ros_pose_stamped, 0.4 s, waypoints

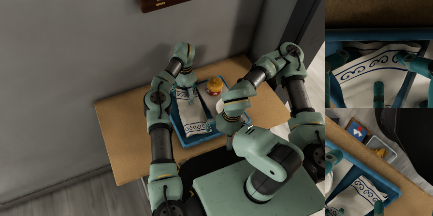R 278 -85 115, -1 0 -100, -17 99 0, 118, tips 0 -67 147, 58 33 147, -58 33 147. L 559 -55 26, -21 0 -98, 48 -87 -11, 60, tips 0 38 146, 34 -20 146, -32 -19 146. Base. Camera -74 246 1006, 53 -15 -84, -35 -94 -5
right_pose: {position: {x: 0.2783, y: -0.0846, z: 0.1150}, orientation: {x: 0.084, y: -0.996, z: 0.001, w: 0.004}}
right_gripper: {position: 0.1177}
right_thumb: {thumb_x: 0.0000, thumb_y: -0.0667, thumb_z: 0.1468}
right_index: {index_x: 0.0582, index_y: 0.0333, index_z: 0.1471}
right_middle: {middle_x: -0.0577, middle_y: 0.0335, middle_z: 0.1468}
left_pose: {position: {x: 0.5594, y: -0.0546, z: 0.0263}, orientation: {x: -0.962, y: -0.253, z: 0.101, w: 0.028}}
left_gripper: {position: 0.0605}
left_thumb: {thumb_x: 0.0000, thumb_y: 0.0375, thumb_z: 0.1458}
left_index: {index_x: 0.0343, index_y: -0.0196, index_z: 0.1455}
left_middle: {middle_x: -0.0325, middle_y: -0.0190, middle_z: 0.1464}
base: {forward: 0.0000, left: 0.0000, turn_left: 0.000}

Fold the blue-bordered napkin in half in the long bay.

right_pose: {position: {x: 0.2790, y: -0.0849, z: 0.1148}, orientation: {x: 0.084, y: -0.996, z: 0.002, w: 0.005}}
right_gripper: {position: 0.1183}
right_thumb: {thumb_x: 0.0000, thumb_y: -0.0670, thumb_z: 0.1468}
right_index: {index_x: 0.0581, index_y: 0.0330, index_z: 0.1467}
right_middle: {middle_x: -0.0580, middle_y: 0.0338, middle_z: 0.1468}
left_pose: {position: {x: 0.5562, y: -0.0490, z: 0.0234}, orientation: {x: -0.961, y: -0.254, z: 0.103, w: 0.030}}
left_gripper: {position: 0.0865}
left_thumb: {thumb_x: 0.0000, thumb_y: 0.0565, thumb_z: 0.1470}
left_index: {index_x: 0.0487, index_y: -0.0287, index_z: 0.1466}
left_middle: {middle_x: -0.0380, middle_y: -0.0217, middle_z: 0.1464}
base: {forward: 0.0001, left: -0.0001, turn_left: 0.000}
